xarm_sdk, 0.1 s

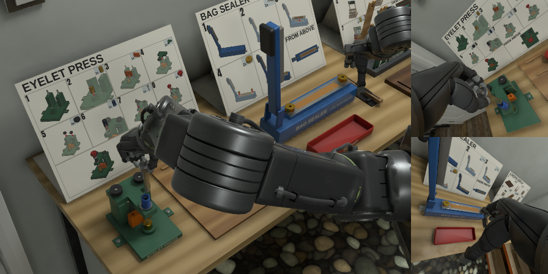R 466 89 279, 0 0 -100, 100 0 0, 81, tips 13 -10 103, 18 89 104, 3 89 105, -11 90 102, -24 88 86. L 275 550 217, 0 0 -100, -72 -70 0, 16, tips 13 -23 104, 20 -52 105, 5 -52 105, -8 -35 47, -18 -35 42. Base. Camera -425 475 939, 73 -5 -68, -5 -100 1
right.set_servo_cartesian([465.6, 88.6, 279.0, -179.9, 0.0, 89.9])
right.set_gripper_position(850)
right.move_thumb(12.5, -10.3, 103.3)
right.move_index(17.8, 89.0, 104.3)
right.move_middle(3.3, 89.5, 105.3)
right.move_ring(-10.6, 89.9, 102.2)
right.move_little(-23.7, 87.8, 85.8)
left.set_servo_cartesian([275.2, 550.3, 217.2, 179.8, -0.1, -45.9])
left.set_gripper_position(172)
left.move_thumb(13.4, -23.5, 104.2)
left.move_index(20.4, -52.3, 105.4)
left.move_middle(5.1, -52.4, 104.7)
left.move_ring(-8.3, -35.4, 46.7)
left.move_little(-18.3, -35.1, 42.3)
base.move(0.0, 0.0, 0.0)

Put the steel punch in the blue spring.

right.set_servo_cartesian([465.8, 88.7, 278.9, -179.9, 0.0, 89.9])
left.set_servo_cartesian([269.7, 554.0, 211.2, 180.2, 0.1, -45.4])
left.set_gripper_position(15)
left.move_thumb(14.4, -44.5, 97.2)
left.move_index(18.2, -40.6, 101.4)
left.move_middle(5.1, -44.4, 101.7)
left.move_ring(-8.3, -36.4, 46.6)
left.move_little(-18.1, -35.1, 42.2)
base.move(0.1, 0.0, 0.0)
